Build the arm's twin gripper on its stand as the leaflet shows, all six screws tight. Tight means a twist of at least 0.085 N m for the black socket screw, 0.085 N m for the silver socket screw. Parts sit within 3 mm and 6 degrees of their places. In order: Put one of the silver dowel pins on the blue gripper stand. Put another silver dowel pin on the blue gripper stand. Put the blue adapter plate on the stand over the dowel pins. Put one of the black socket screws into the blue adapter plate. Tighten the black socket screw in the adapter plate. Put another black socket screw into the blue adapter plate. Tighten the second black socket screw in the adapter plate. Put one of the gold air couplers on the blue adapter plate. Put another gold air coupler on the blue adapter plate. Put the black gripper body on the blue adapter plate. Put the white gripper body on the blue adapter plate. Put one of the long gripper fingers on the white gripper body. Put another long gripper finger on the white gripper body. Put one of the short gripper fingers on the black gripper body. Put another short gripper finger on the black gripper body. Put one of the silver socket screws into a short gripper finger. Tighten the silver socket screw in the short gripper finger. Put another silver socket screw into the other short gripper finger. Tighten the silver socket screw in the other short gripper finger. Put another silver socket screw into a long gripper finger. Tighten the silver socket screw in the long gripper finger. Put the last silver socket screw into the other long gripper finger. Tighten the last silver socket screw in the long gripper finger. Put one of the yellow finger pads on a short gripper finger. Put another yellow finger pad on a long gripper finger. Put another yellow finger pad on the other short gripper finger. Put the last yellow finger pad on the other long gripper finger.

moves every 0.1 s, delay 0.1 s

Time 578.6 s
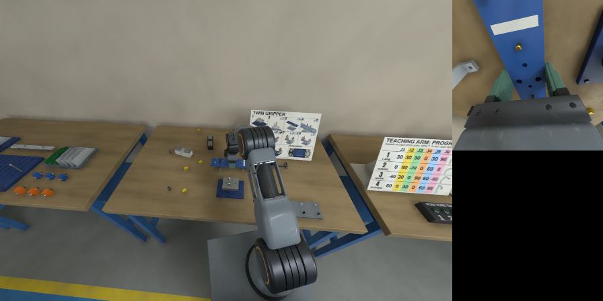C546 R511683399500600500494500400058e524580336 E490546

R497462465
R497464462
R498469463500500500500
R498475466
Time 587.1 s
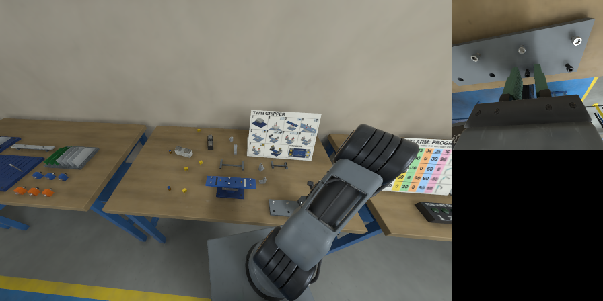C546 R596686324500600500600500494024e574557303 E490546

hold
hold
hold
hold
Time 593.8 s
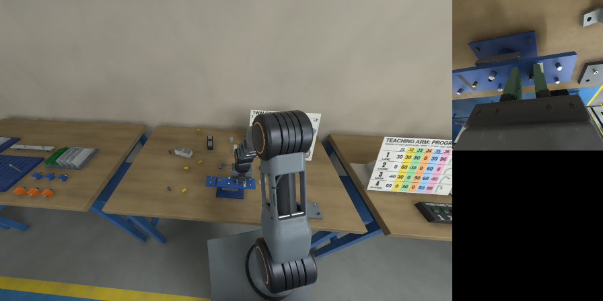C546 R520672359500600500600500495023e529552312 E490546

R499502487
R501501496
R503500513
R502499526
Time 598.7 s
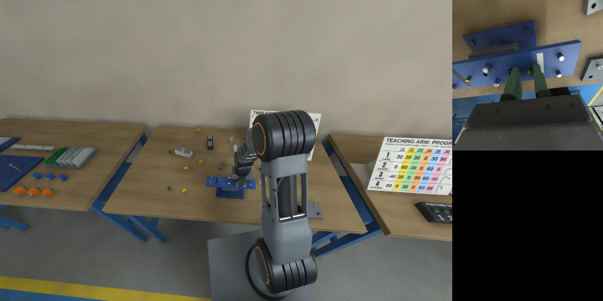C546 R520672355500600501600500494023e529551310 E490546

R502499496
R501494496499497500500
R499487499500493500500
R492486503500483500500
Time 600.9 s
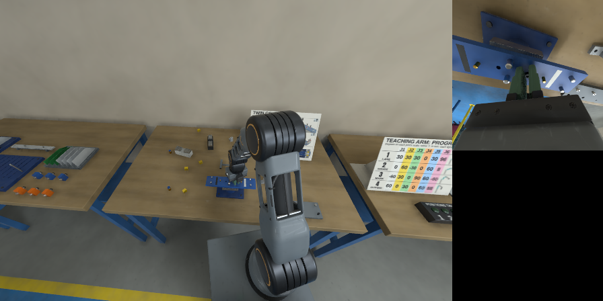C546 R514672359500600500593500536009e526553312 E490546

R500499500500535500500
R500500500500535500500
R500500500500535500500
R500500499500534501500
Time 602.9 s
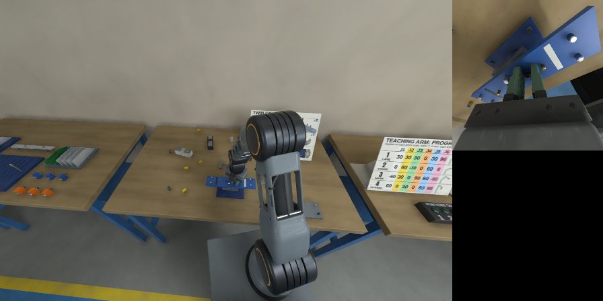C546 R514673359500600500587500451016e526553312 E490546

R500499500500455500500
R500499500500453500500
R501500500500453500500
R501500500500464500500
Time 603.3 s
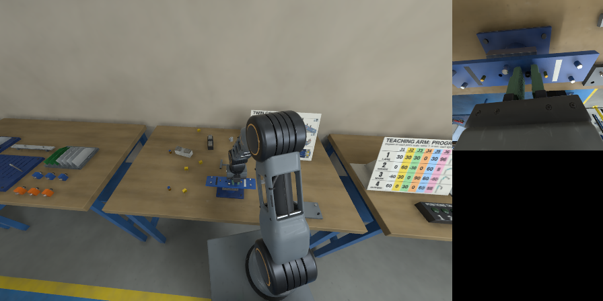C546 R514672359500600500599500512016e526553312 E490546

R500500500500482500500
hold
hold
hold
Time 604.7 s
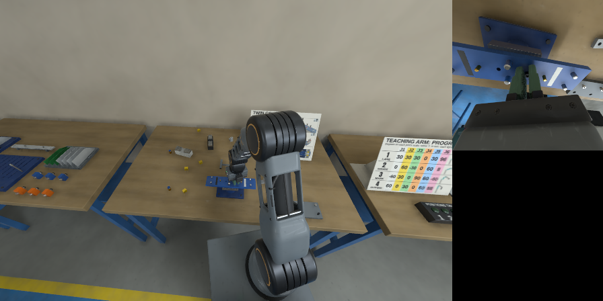C546 R514672359500600500597500525009e526553312 E490546

R500500500500535500500
R500500500500535500500
R500500500500535500500
R500500500500535500500
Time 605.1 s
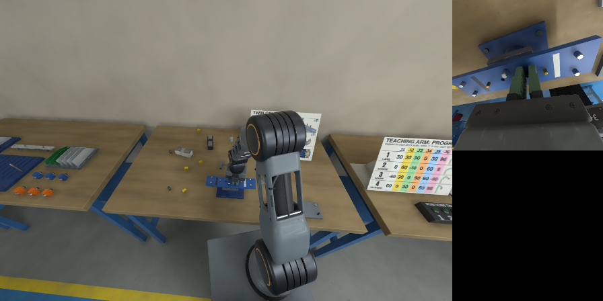C546 R514672359500600500597500475008e526553312 E490546

R500500500500527500500
R500500500500514500500
hold
hold
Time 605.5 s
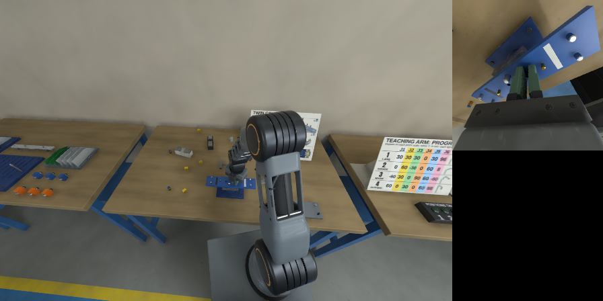C546 R514672359500600500585500447008e526553312 E490546

R500501500500501500510
R500501500500500500508
hold
R500501500
R500498500
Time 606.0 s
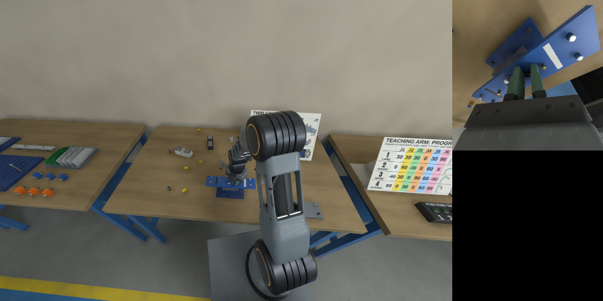C546 R514672359500600500585500447016e526553312 E490546

R502488499
R507477497500499500500
R522474493500497500500
R537477488500496500500
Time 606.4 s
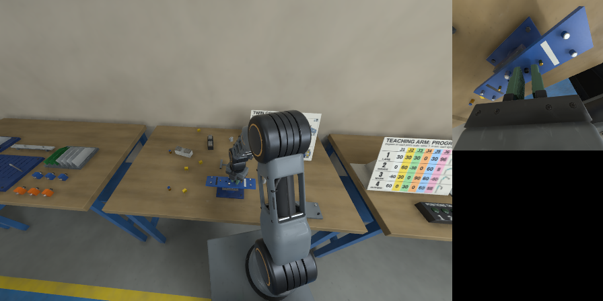C546 R515668358500600500585500447016e528550308 E490546

R548483484500495500500
R551489482500494500500
R553494481500493500500
R553498481500492499500
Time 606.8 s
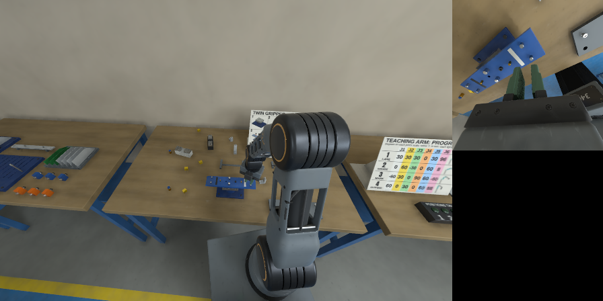C546 R533660352499600500588501453016e536544298 E490546

R553500481500491499500
R554501481499491499500
R555503481499491499500
R555505481500491499500
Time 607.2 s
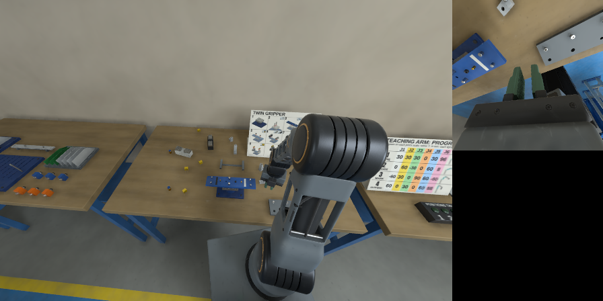C546 R555659344499600500593501464016e544543293 E490546

R555507481500491499500
R555508481500491499500
R553510482500492499500
R554511481500492499500
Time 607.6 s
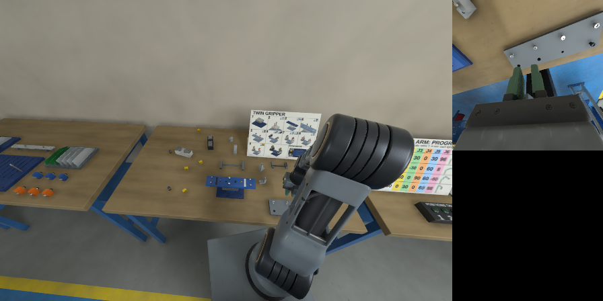C546 R578662337499600500597501477016e552544293 E490546

R553514481499492499500
R552517482499493499500
R550522483500493499500
R545526485500494499500
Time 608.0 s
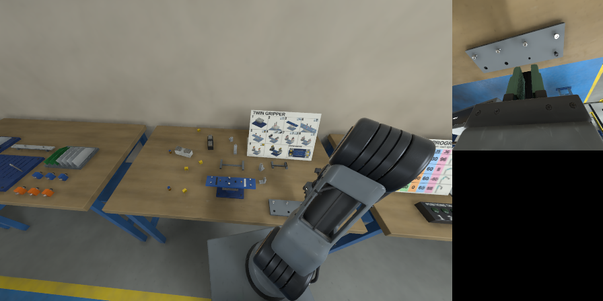C546 R600667329499600500599501487016e565548294 E490546

R532528489500496499500
R517525495
R506516498500499499500
R502506500
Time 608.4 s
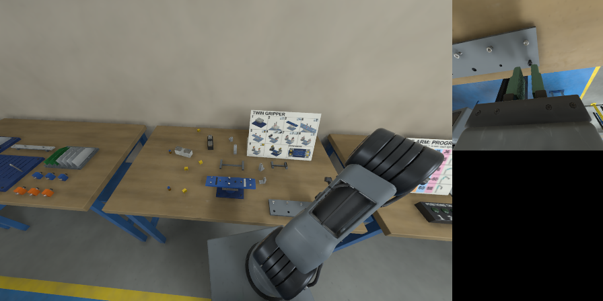C546 R613678324499600500600501493016e577556297 E490546

hold
hold
R500508499500500500508
R500515498
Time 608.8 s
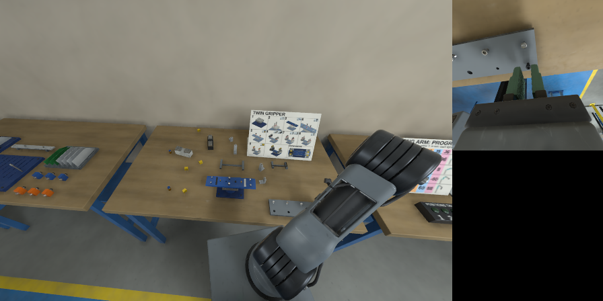C546 R614680324500600501600500494016e578557298 E490546

R501516499
R501513500
R500508500
hold
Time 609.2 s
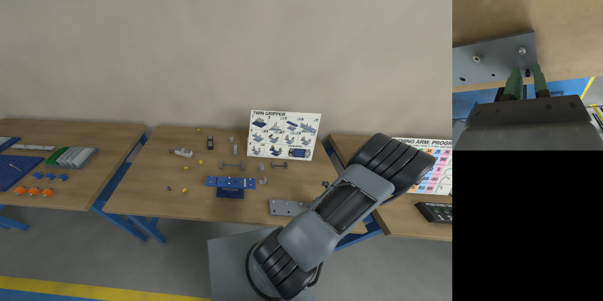C546 R614686324499600500600501494024e582560300 E490546

hold
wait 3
R499500500500500500476
hold
R500500500
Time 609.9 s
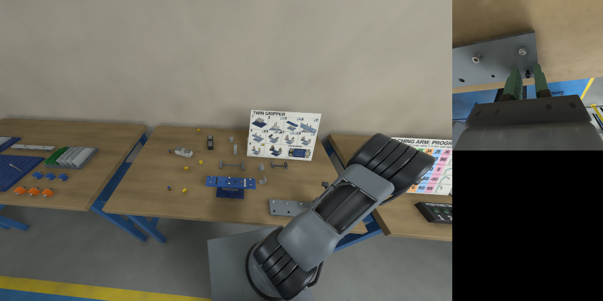C546 R613686324499600500600501494023e582561300 E490546

hold
hold
hold
R500494500
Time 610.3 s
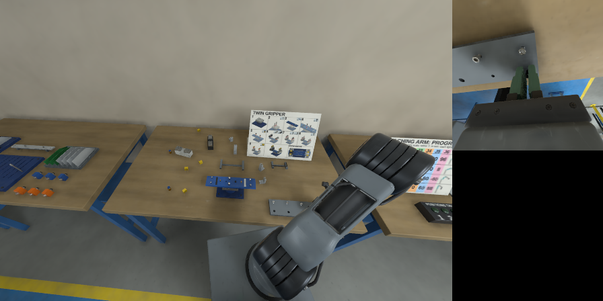C546 R614686324500600501600500494008e582561300 E490546

R500484500
R495473501500499500500
R486468504500497500500
R475467509500495500500
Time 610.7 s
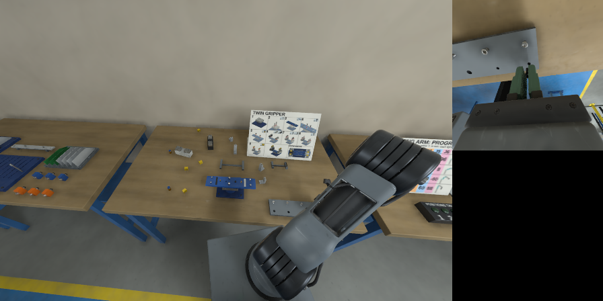C546 R612678324500600501600500495008e578557298 E490546

R463471512499493500500
R455475515499492501500
R452479516500491501500
R451483516501490501500
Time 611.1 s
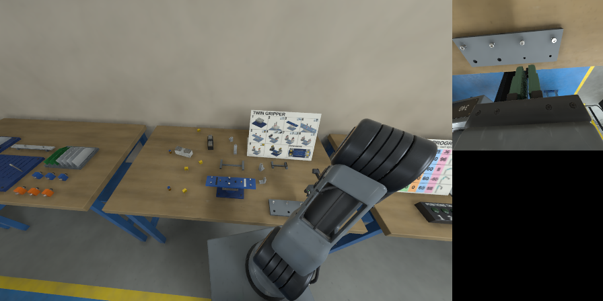C546 R597666329500600500600500505008e564548294 E490546

R449485516501490501500
R448487517500490501500
R448488517500489501500
R448490517500488501500
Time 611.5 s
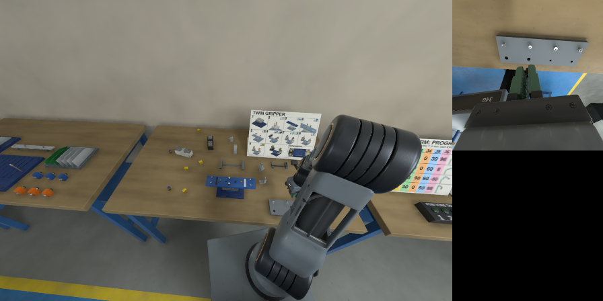C546 R576660336500600500598500520008e551543291 E490546

R447491517501488501500
R447492518501488501500
R447493518500488501500
R446495518500488501500
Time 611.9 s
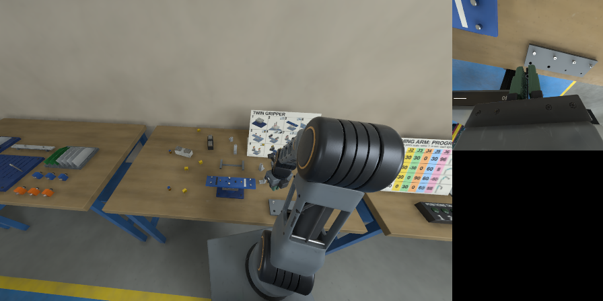C546 R554656343500600500593500537008e543541289 E490546

R446496518500488501500
R446498518500488501500
R447500518500489501500
R446502518501490501500
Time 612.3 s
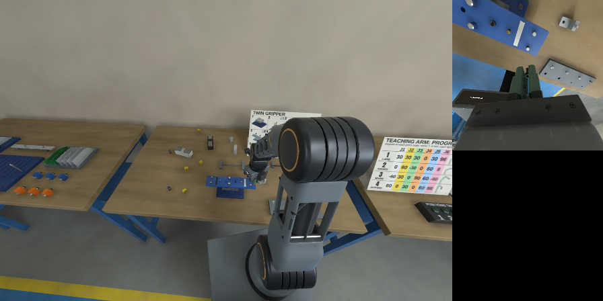C546 R531655350500600500585500552008e537542292 E490546

R447504518501491501500
R449509517500492501500
R452515516500493501500
R462520513500494501500
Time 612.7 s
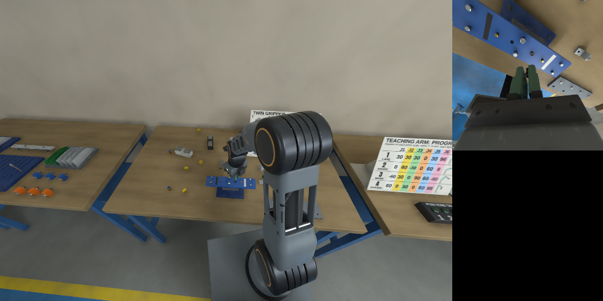C546 R510657357500600500578500562008e529545299 E490546

R477523508500496501500
R490520504
R497510502
hold
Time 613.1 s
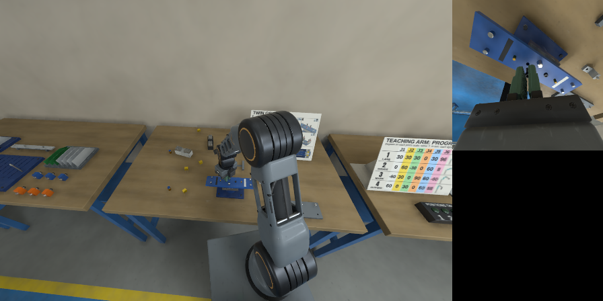C546 R501665360499600500575501566008e522551307 E490546

hold
hold
R500504500500499500500
R500507500
R500509501
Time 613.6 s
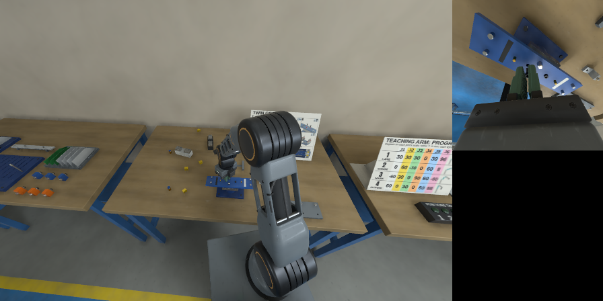C546 R501666360499600500575501566008e522551308 E490546

R499509501
R500511500
R500512500
R500508500
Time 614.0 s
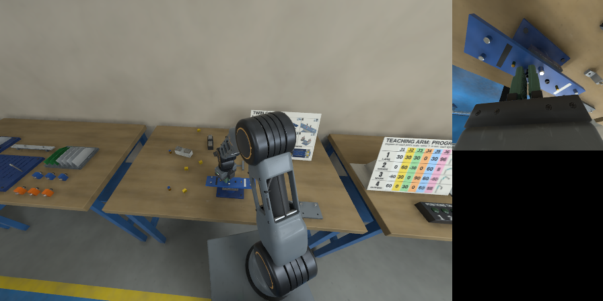C546 R501670360499600500575501567008e521553311 E490546

hold
hold
R500503499500500499510
R500503499500500499506
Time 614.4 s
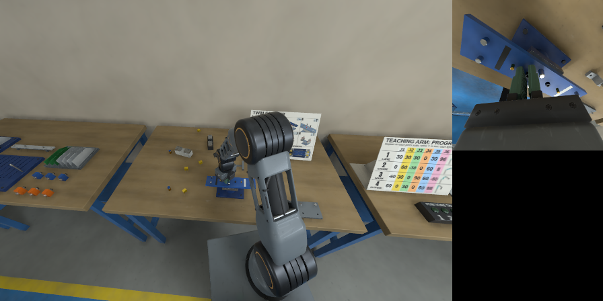C546 R501671360499600500575500567008e520554312 E490546

R500503499500500500500
hold
hold
hold
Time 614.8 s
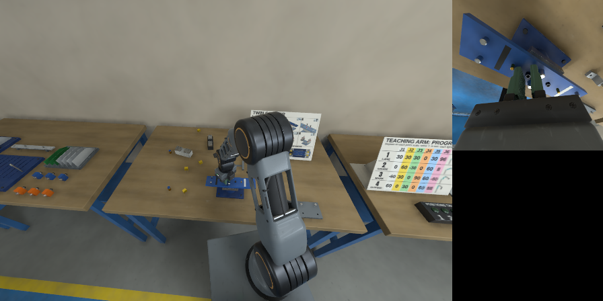C546 R501672360500600501574500567017e520554312 E490546

R499496500
R500490500
R499487497500502500500
R498489492499504500500
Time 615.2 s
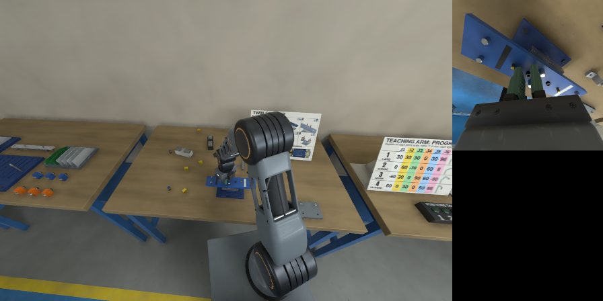C546 R501670360499600501574500567014e521553311 E490546

R495495486499506500500
R494503482499509500500
R494508485500508500500
R497512492
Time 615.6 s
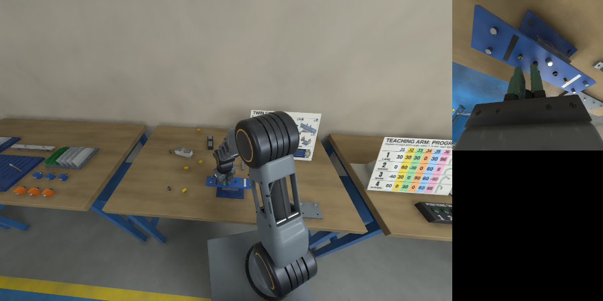C546 R499668355500600500580500560014e520551307 E490546

R500510498
R502505501
R503501502
R503500502
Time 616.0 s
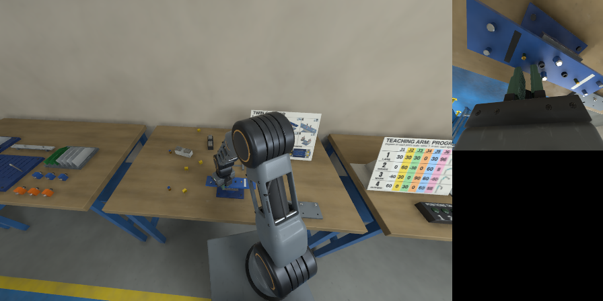C546 R499672353500600500582500557014e519552308 E490546

R502500502
hold
hold
R497501508
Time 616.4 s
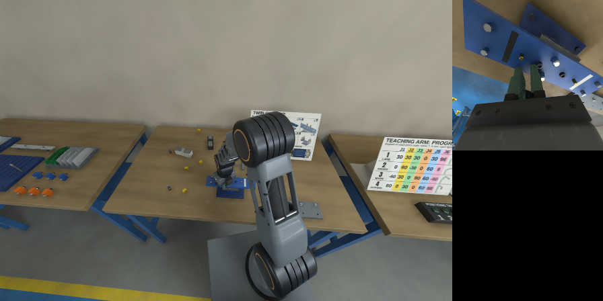C546 R500672353499600500582501557013e520552309 E490546

R493501514
R490502519
R491502518
R493502511
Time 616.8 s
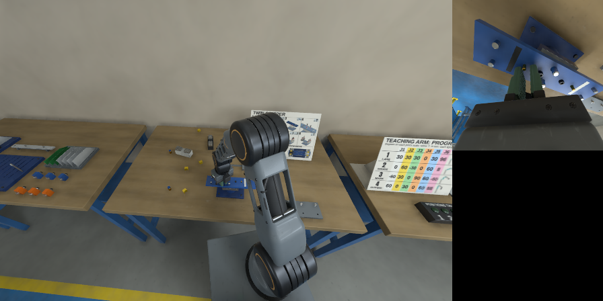C546 R497672358500600499582501557013e518554311 E490546

R497501502
R506500488
R514498478
R514498483
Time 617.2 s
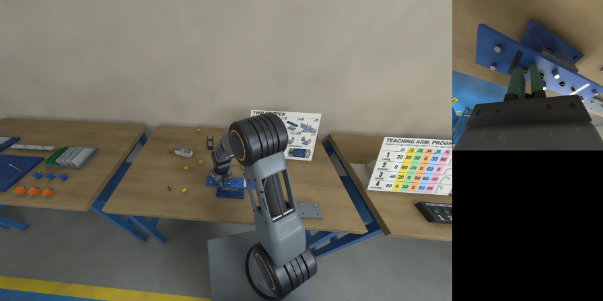C546 R497672356500600500582500557014e518554311 E490546

R507500496
R498501507
R494502514
R490502518
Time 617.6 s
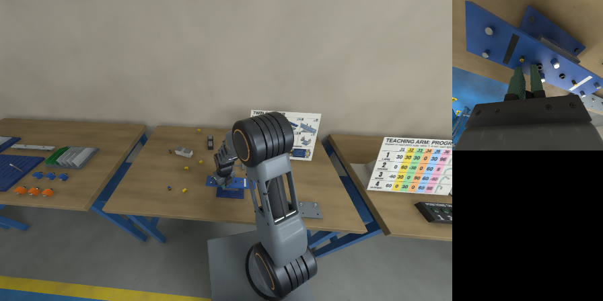C546 R499672355500600500582501557013e519552310 E490546

R490502518
R493502511
R496501502
R506500488
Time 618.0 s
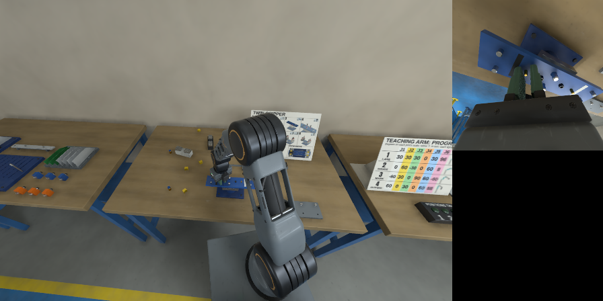C546 R495672359500600500582501557014e518555312 E490546

R514499479
R514499484500500500500
R507500496
R498501507
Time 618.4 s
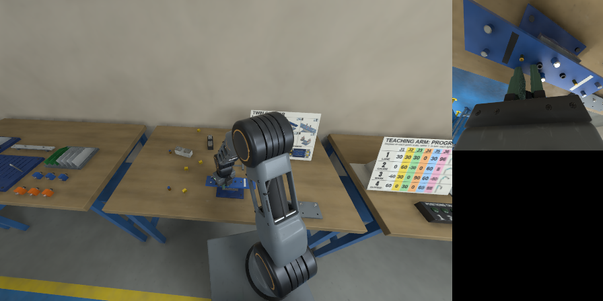C546 R499672354499600500582501557013e519552309 E490546

R494501514
R490501519
R490501518
R493501511
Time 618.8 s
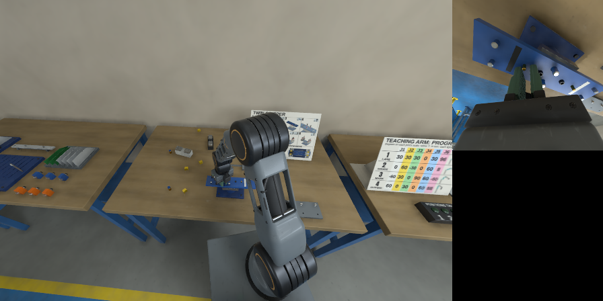C546 R497672358500600499582501557013e518554311 E490546

R496500502
R506500489
R514500479
R514500483
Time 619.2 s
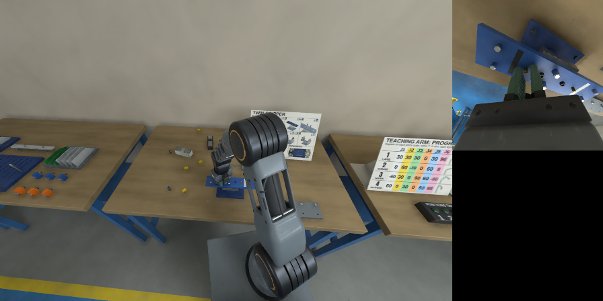C546 R497672356500600499582500557014e518554311 E490546

R507500496
R499500507
R495500512
R492501516
